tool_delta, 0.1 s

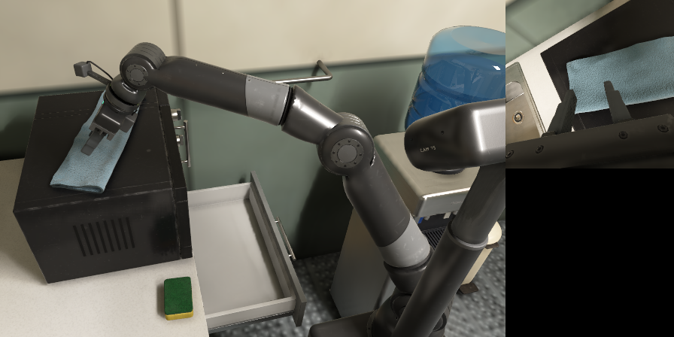R -318 549 711, -60 80 1, 1 0 100, 44. Camera 1824, 3 65 76, 100 -4 0

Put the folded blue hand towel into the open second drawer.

R493474540501497499500
